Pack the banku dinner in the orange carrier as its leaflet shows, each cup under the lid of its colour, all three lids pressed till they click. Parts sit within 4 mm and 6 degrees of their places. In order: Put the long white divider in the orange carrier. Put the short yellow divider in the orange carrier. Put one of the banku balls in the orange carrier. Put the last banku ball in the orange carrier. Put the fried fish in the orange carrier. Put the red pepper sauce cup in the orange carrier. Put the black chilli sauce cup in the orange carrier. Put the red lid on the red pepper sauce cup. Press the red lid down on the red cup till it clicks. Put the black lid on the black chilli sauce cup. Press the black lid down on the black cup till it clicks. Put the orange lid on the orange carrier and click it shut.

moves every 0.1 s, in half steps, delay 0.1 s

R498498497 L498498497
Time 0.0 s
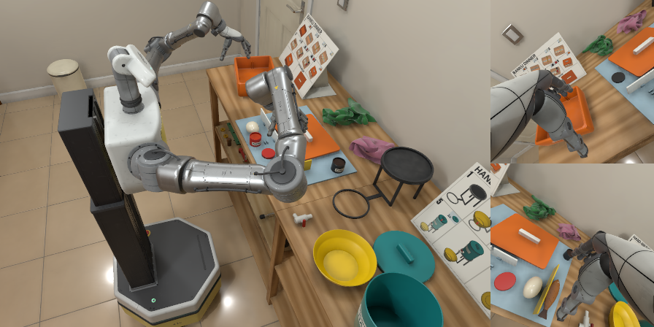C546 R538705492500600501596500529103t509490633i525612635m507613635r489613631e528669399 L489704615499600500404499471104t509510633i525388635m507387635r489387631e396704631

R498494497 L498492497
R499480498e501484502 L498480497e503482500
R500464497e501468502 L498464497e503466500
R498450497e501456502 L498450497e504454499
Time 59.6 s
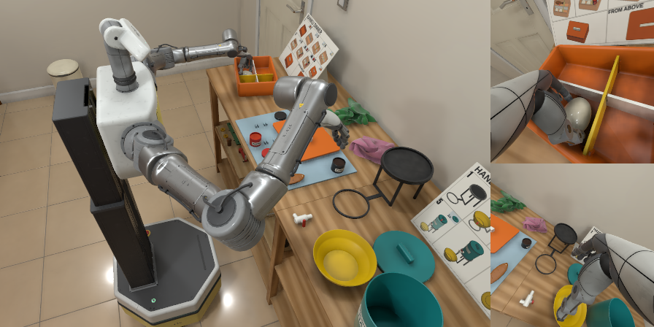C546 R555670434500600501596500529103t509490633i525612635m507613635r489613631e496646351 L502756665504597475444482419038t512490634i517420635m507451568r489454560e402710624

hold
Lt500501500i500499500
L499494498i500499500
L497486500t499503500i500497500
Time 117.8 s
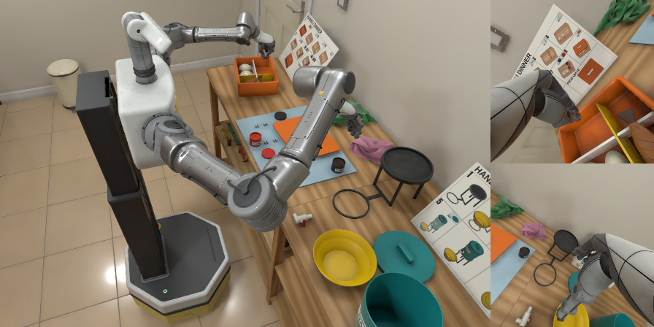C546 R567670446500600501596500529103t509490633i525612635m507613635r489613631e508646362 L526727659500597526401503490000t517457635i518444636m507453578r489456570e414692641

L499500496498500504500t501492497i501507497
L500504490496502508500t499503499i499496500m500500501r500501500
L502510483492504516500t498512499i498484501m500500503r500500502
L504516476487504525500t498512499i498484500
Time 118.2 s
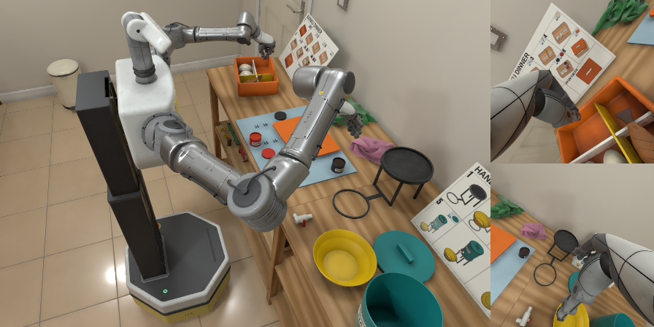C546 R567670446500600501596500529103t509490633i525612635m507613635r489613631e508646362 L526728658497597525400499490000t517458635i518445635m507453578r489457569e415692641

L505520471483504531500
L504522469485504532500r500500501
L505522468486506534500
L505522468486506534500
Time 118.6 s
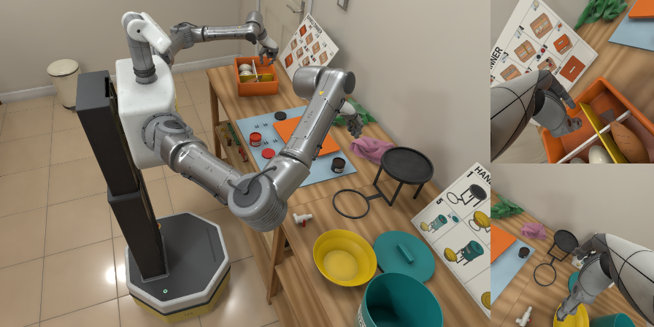C546 R567670446500600501596500529103t509490633i525612635m507613635r489613631e509646362 L527733652477596515403478495011t515469634i516430635m507453580r489456571e427691640

L505524468486506534500
L505526468489506534500
L502524473491504530500
L494524479491502525500
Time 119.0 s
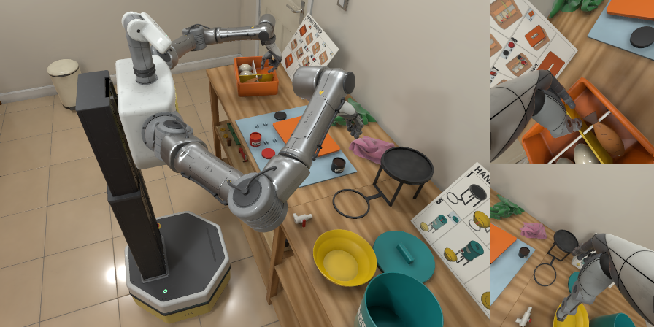C546 R567670446500600501596500529103t509490633i525612635m507613635r489613631e508646362 L527738645454588507412453503012t515470634i516430635m507453580r489457571e442692637

L485522487495502514500
L477520493499502506500
L474516500
L478512502
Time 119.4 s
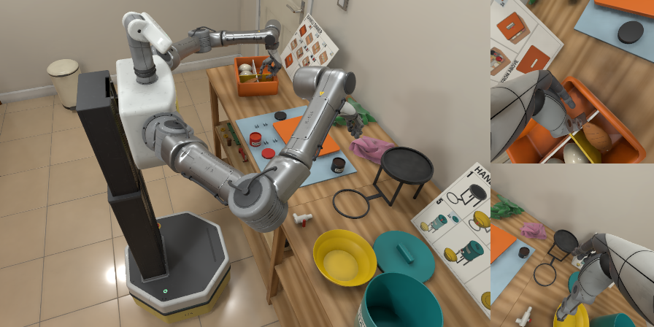C546 R567670446500600501596500529103t509490633i525612635m507613635r489613631e508646362 L524743642443582504418443506012t515470634i516430635m507453580r489456571e445694635

L484508502
L484508502
L487504500
hold
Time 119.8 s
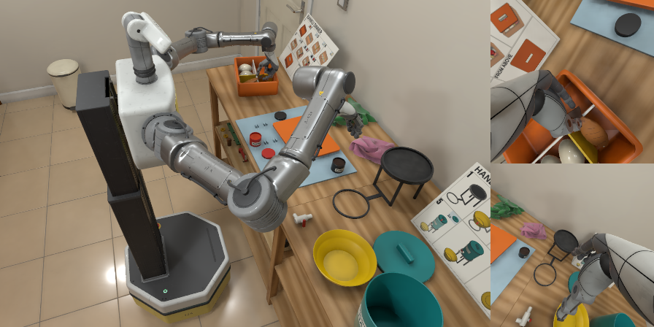C546 R567670446500600501596500529103t509490633i525612635m507613635r489613631e508646362 L520746642443582504418443506012t515470634i516430635m507453580r489456571e442695636

hold
hold
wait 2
L497500500t500498500i500502500
L496502501t500496500i500504500
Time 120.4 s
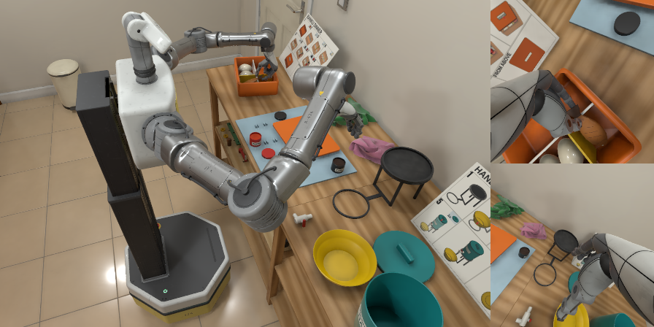C546 R567670446500600501596500529103t509490633i525612635m507613635r489613631e508646362 L520746642443582504418443506012t515470634i516430635m507453580r489456571e441695636

Li500504500
Lt501497500i501505500
Lt500497500i500505500
Li500505500
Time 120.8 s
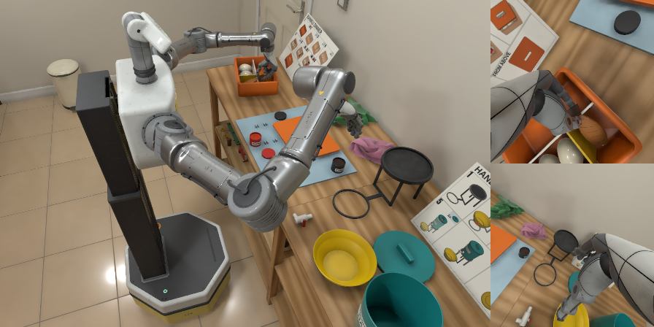C546 R567670446500600501596500529103t509490633i525612635m507613635r489613631e508646362 L520746643443582504418443506005t516466634i517435635m507453580r489456571e441695636

Lt500497500i500505500
Lt501497500i501505500
Li501505500
Lt501497501i501505500
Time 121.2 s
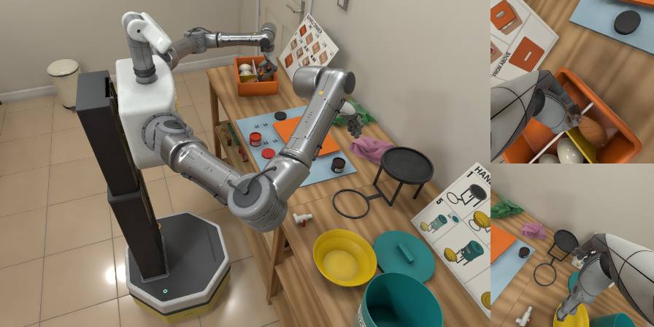C546 R567670446500600501596500529103t509490633i525612635m507613635r489613631e508646362 L520746643443582504418443506000t517462634i518441636m507453580r489456571e441695636

Lt500497501
Lt500499500
Lt501494497i501508497m500500498r500500498
Lt501488495i501512495m500500496r500500497
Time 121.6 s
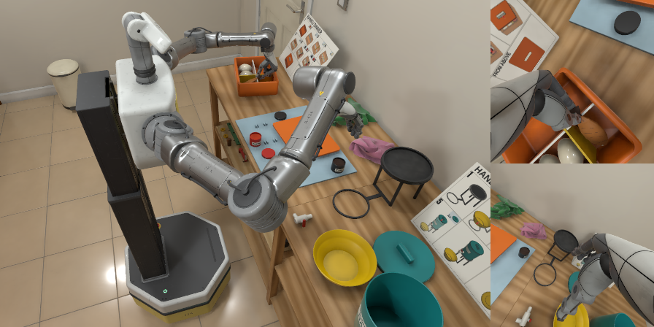C546 R567670446500600501596500529103t509490633i525612635m507613635r489613631e508646362 L520746643443582504418443506000t516462635i518444636m507453580r489456571e441695636

L496498498t502485495i502511496r500500497
L492492499t502485496i502508497m500500497r500500497
L486484501500500497500t502485495i501507497m500500497r500500497
L483478501t502485495m500500497r500500497
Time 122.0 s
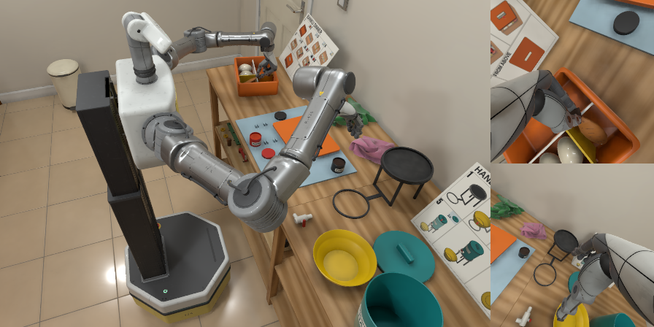C546 R567670446500600501596500529103t509490633i525612635m507613635r489613631e508646362 L519745642443582505418443506000t516463635i519448635m507453576r489456567e441694637

L480476500t502485495m500500497r500500497
L480478500499500498500t502485495m500500497r500499497
L480478500499500496500
L478478502i501506498m500500497r500499497
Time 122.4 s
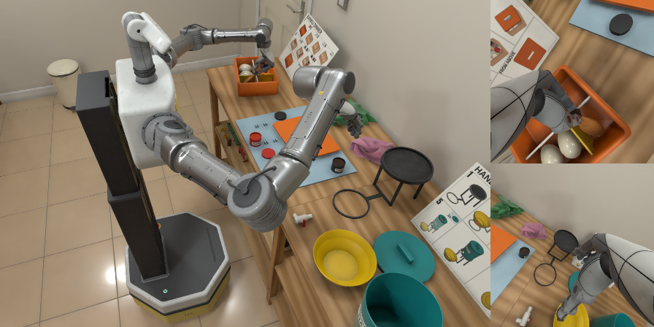C546 R567670446500600501596500529103t509490633i525612635m507613635r489613631e508646362 L515741643444583505417444506000t516463634i519448634m507453572r489456563e436692638

L477480500
L478480502499500498500
L480482500t502484495m500499498r500498499
L487488500
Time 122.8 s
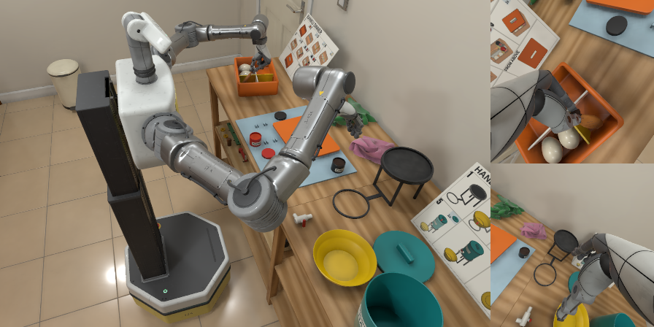C546 R567670446500600501596500529103t509490633i525612635m507613635r489613631e508646362 L511737643446584504416446506000t516462634i518447635m507453569r489455561e431689640

hold
hold
hold
hold
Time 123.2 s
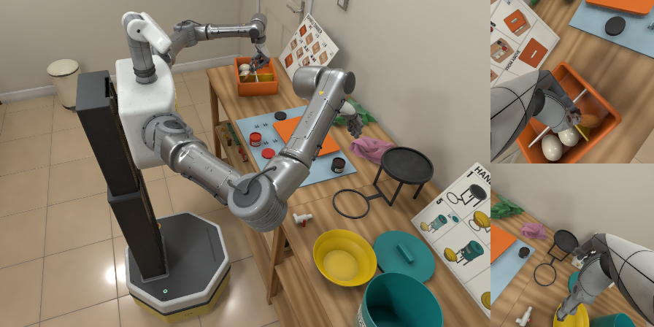C546 R567670446500600501596500529103t509490633i525612635m507613635r489613631e508646362 L510736643446584504416446507000t517461634i518447635m507452568r489453560e429689640

hold
L502488499
L506480498
L509472498500500497500
L510468497
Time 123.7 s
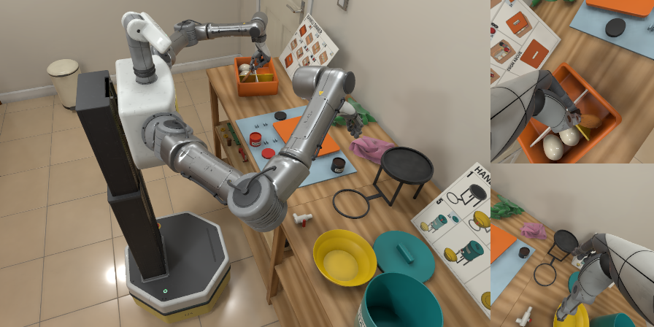C546 R567670446500600501596500529103t509490633i525612635m507613635r489613631e508646362 L511734643446584504416446507000t517461634i518447635m507452568r489453560e430688640

L510460497500504497500
L512454499500508497500
L511448504500514497500
L509446508499520498500
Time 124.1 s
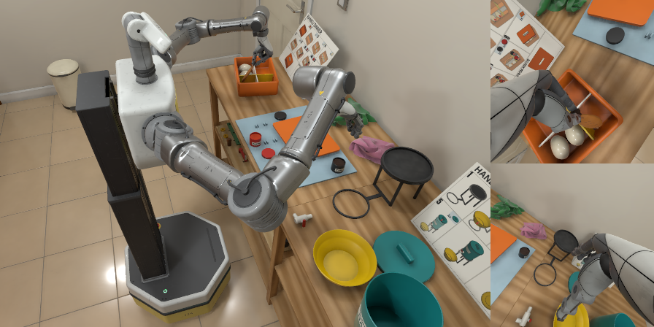C546 R567670446500600501596500529103t509490633i525612635m507613635r489613631e508646362 L514726643448585506415448509000t517461634i518447635m507452568r489453560e433685640

L510450513499526498500
L510460515499530498500
L507472522500532500500
L507480525500534500500
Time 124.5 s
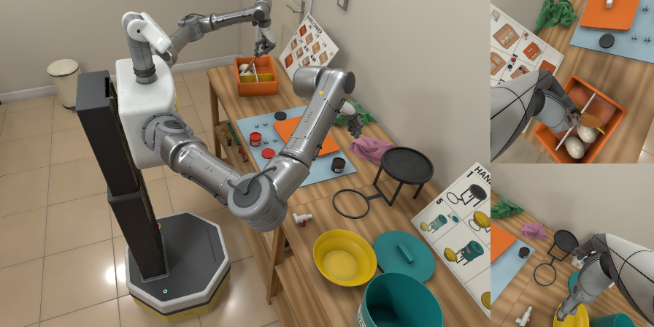C546 R567670446500600501596500529103t509490633i525612635m507613635r489613631e508646362 L516716647451586515418449525000t517461634i518447635m507452568r489453560e437681640

L505488526502536499500
L504494528502538499500
L505496529500538500500
L505498529500536500500
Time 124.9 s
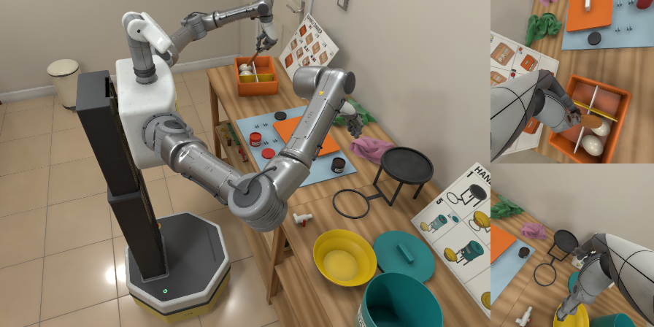C546 R567670446500600501596500529103t509490633i525612635m507613635r489613631e508646362 L518714653457586527427450546000t517461634i518447635m507452568r489453560e441679639

L505498529502536499500
L505498529502538499500
L505498529501538502500
L505496529501538502500
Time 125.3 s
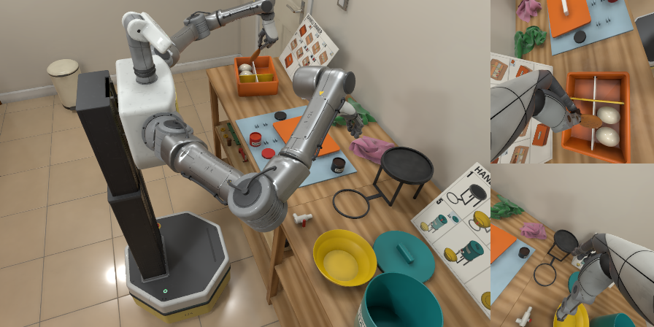C546 R567670446500600501596500529103t509490633i525612635m507613635r489613631e508646362 L520714661467587538442450565000t517461634i518446635m507452568r489453560e444678638

L505498529500536500500
L507498528502536499500
L504502528502536499500
L503506526503536500500
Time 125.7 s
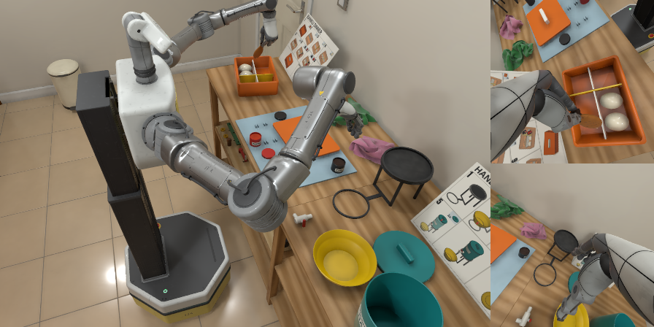C546 R567670446500600501596500529103t509490633i525612635m507613635r489613631e508646362 L523714668478587545463450578000t517461634i518446635m507452568r489453560e449677636

L503512523503532500500
L502520519501526502500
L500528513501518502500
L498536507503514500500
